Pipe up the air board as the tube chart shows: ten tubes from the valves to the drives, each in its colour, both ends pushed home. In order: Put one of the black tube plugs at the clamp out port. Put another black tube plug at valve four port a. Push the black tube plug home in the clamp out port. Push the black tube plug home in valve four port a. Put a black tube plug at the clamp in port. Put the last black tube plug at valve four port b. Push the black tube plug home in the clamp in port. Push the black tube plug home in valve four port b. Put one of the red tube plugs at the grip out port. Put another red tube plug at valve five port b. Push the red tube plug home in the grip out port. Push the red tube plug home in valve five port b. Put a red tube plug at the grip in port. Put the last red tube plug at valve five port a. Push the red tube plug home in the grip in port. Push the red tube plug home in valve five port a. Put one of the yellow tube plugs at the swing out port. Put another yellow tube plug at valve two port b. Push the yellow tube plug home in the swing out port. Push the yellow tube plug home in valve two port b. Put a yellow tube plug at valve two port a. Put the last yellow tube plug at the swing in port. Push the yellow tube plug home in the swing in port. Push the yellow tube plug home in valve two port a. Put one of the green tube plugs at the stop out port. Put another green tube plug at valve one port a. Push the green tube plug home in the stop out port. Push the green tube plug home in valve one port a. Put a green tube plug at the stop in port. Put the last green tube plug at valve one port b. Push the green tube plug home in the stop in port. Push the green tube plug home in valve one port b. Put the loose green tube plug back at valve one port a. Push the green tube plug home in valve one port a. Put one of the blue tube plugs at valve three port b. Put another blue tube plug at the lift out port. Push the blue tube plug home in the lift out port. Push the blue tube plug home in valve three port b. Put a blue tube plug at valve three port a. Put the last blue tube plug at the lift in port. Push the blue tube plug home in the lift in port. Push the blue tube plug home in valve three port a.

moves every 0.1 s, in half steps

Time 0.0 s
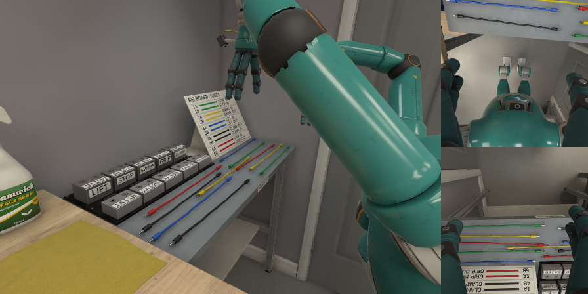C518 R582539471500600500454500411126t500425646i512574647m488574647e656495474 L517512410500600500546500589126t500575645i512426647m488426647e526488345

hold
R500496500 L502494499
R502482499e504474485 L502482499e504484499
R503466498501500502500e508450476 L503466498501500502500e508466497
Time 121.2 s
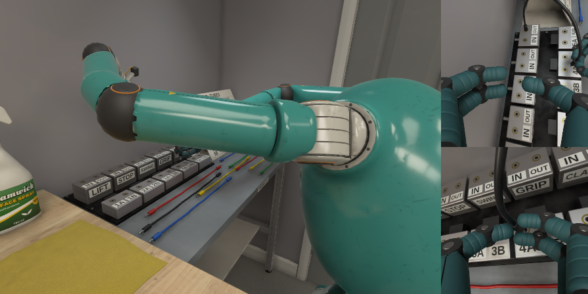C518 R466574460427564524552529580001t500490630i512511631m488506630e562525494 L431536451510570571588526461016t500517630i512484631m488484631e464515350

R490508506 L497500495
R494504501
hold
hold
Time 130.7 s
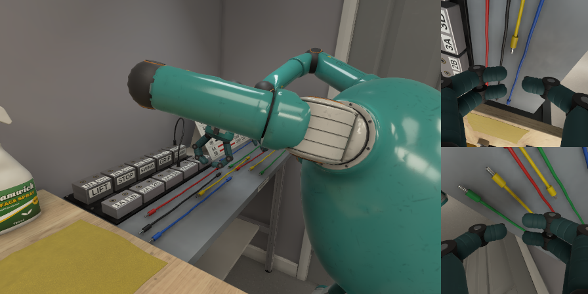C518 R541573482508596528467476591016t500483629i512516631m488516631e591491510 L493571425472594479592520466016t500517630i512484631m488484631e468506376

R586518529503498467500e522506512 L524534490486496504500e514488541
R560510521504498476500 L511514495e510488520
R539508513502498485500
R518502506
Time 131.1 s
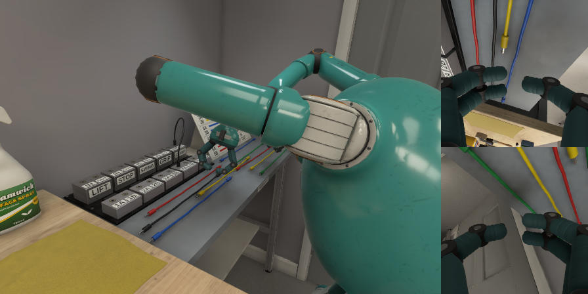C518 R556575487524592531461480590016t500483629i512516631m488516631e595491512 L497575423470592473592520467016t500517630i512484631m488484631e470504381

hold
hold
hold
B499500505
B496499518
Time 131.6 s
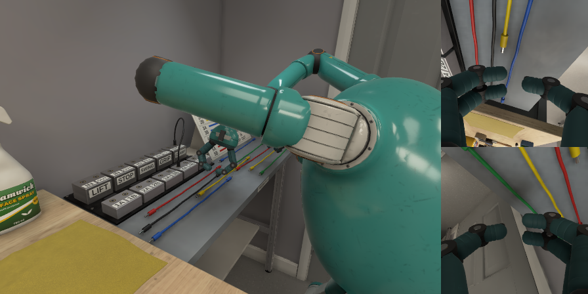C518 R556575487524592531461480590016t500483629i512516631m488516631e594492512 L496576423471592473592520467016t500517630i512484631m488484631e470505381

B492497536
R502500499502500499500 B489495551
B488495560
B488495560
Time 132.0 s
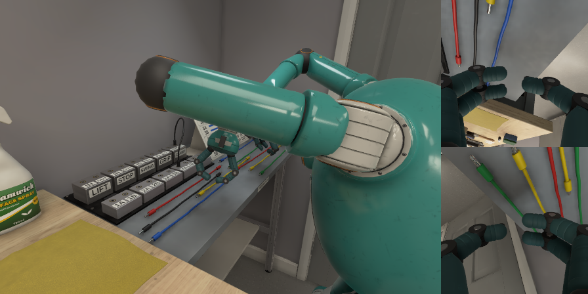C518 R546575478519592535447480582016t500483629i512516631m488516631e581492509 L497575405476592469596520483016t500517630i512484631m488484631e476505362

B490495553
B492496540
B496498521
hold
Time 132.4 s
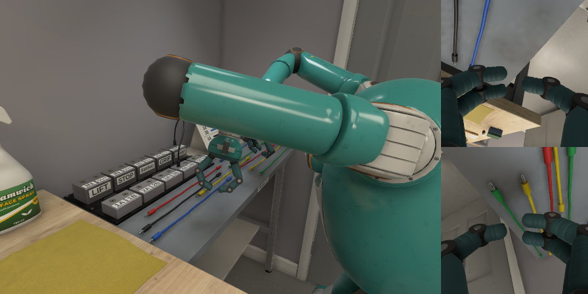C518 R541575471516592537439480577016t500483629i512516631m488516631e570492505 L499575394479592467598520492016t500517630i512484631m488484631e484505346

hold
hold
hold
hold
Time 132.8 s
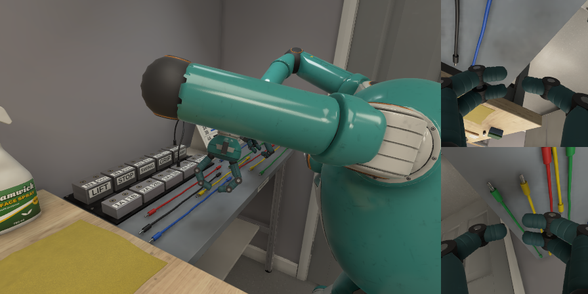C518 R540576472516592537439480577016t500483629i512516631m488516631e570492505 L499576394479592466598520492016t500517630i512484631m488484631e484505347

hold
hold
R490502495 L488502493
R478504488502500499500 L474506483498500501500
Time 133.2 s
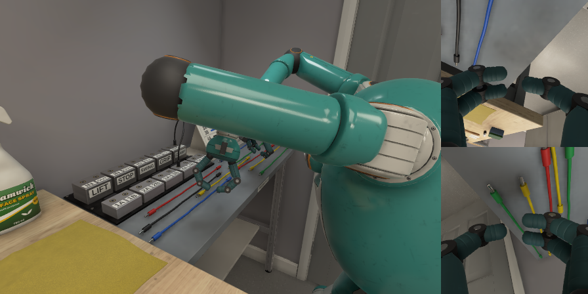C518 R539576471516592537439480577016t500483629i512516631m488516631e570492504 L497576393479592466598520492016t500517630i512484631m488484631e484505346

R460508479505500496500 L453510470495500504500
R441512470507500496500 L435514459493500504500
R426516462510500497500 L415518448493500504500
R418518458510502497500 L407522440493500506500
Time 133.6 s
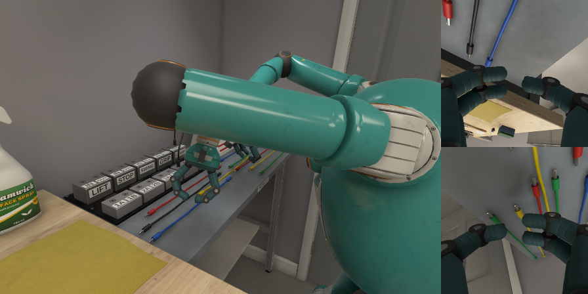C518 R526579464519589542439477576016t500483629i512516631m488516631e558496495 L482579383476589462597522491016t500517630i512484631m488484631e484506337

R426524462508502498500 L412526443493502506500
R440528468508500498500 L425530454493502504500
R458530479 L447530468495500504500e501508483
R473526487502500499500 L466528479497500503500
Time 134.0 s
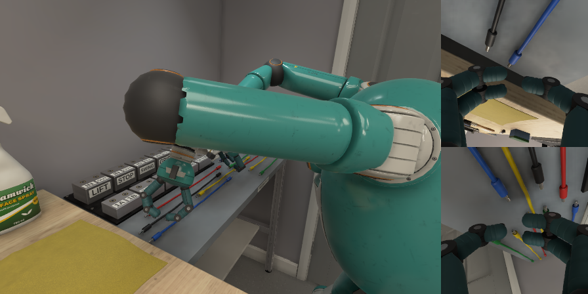C518 R514584458521587545439476575016t500483629i512516631m488516631e548503482 L468586374474587458597524490016t500517630i512484631m488484631e484509329

R488520495 L484522490
R498514499 L495518497
R500508500e499496496 L501510502
hold
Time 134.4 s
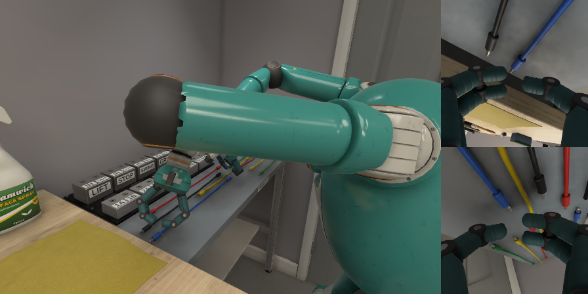C518 R513587458521586546439475575016t500483629i512516631m488516631e546505480 L467589373473587458596524489016t500517630i512484631m488484631e484511328

hold
hold
R498508494 L499510496
R496518487500502500500 L498520492
R495528483 L495528491
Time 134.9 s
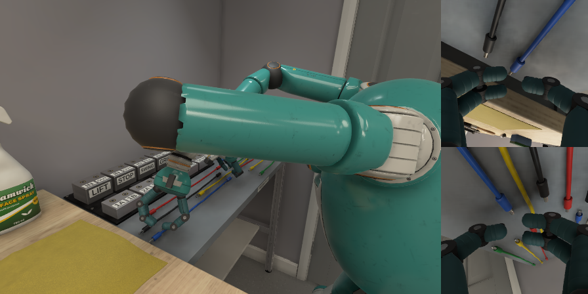C518 R513589456522586545440476576016t500483629i512516631m488516631e545506479 L467591373473587458596525489016t500517630i512484631m488484631e484512328

R494532481500502500500 L496530495
R498528488 L501524498
R503520495 L507514496
R511510495 L518506490
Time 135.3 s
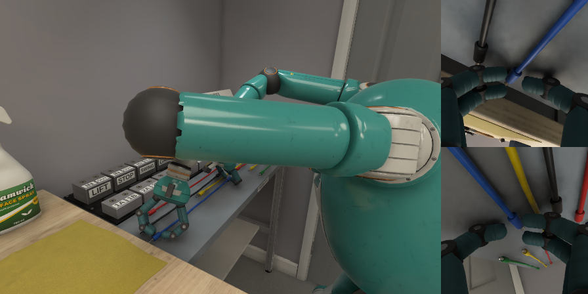C518 R512594454522586545440476576016t500483629i512516631m488516631e543510476 L467596372473587458596525489016t500517630i512484631m488484631e483514328

R522504489 L527502486
R529502485 L530500483
R530500483 L532500482
R530500483 L532500482
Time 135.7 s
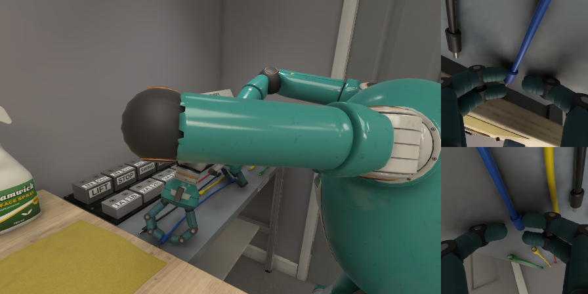C518 R517595451522586545440475576016t500483629i512516631m488516631e544509476 L472596369473587458596525489016t500517630i512484631m488484631e484514325

R530500483 L532500482
R532500482 L532502482
R532502482 L532502482
R530502483 L530500483
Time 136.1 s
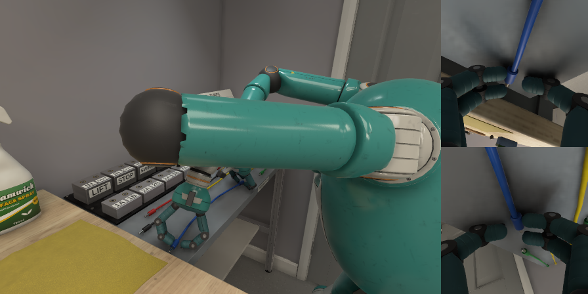C518 R525595447522586545440475576016t500483629i512516631m488516631e544509476 L480596364473587458596525489016t500517630i512484631m488484631e485514322

R529500485 L528498483
R522494489 L521494487
R510486497 L511486495e503486497
R503478516 L502476514
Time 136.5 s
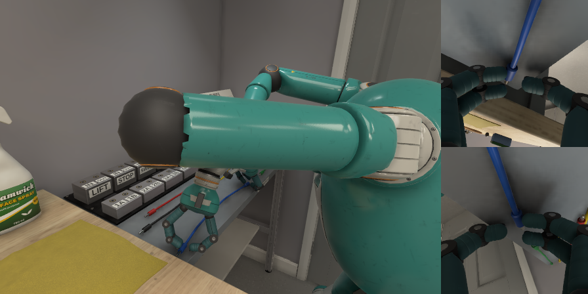C518 R529594445522586545440475576016t500483629i512516631m488516631e544507476 L485594362473587458596525489016t500517630i512484631m488484631e485513320

R499474538 L500472534
R501482566 L503480564
R504490589 L504488589
R507496598 L507494600
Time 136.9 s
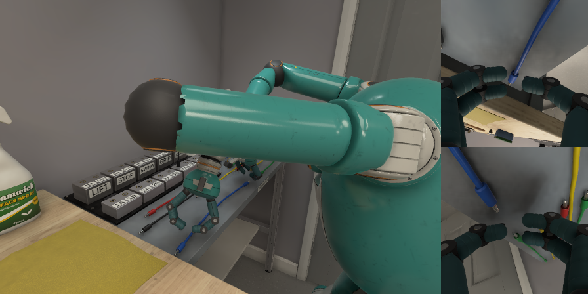C518 R529590458522586545440475576016t500483629i512516631m488516631e550503487 L485590374473587458596524489016t500517630i512484631m488484631e483512332

R507496598500498500500e548484563 L508496602
R507494598e551484560 L509496600
R507494598e552488555 L509496600
R507496598e552492549 L507496600e516490602
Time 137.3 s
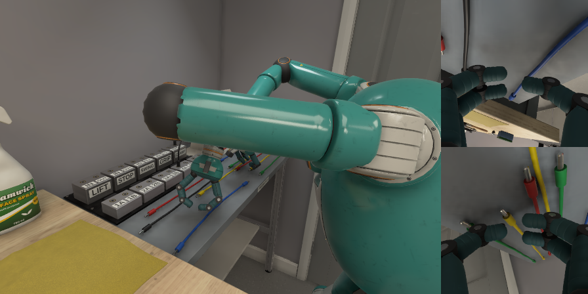C518 R531589479521587545440475576016t500483629i512516631m488516631e561500500 L486589396473587458596524489016t500517630i512484631m488484631e483515353

R507496598502498499500 L507496600e524480601
R507496598 L508494602e529492596
R506496596 L509496598
R505496578 L507498579
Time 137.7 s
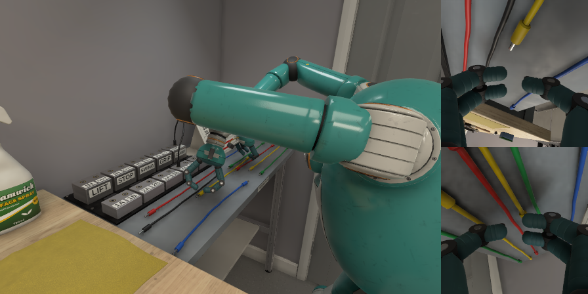C518 R532588500521586546439475575016t500483629i512516631m488516631e572499509 L488588418473586457596524489016t500517630i512484631m488484631e489513374

R504498555 L504500555
R502498527 L502500527
R500498508 L500498508
hold
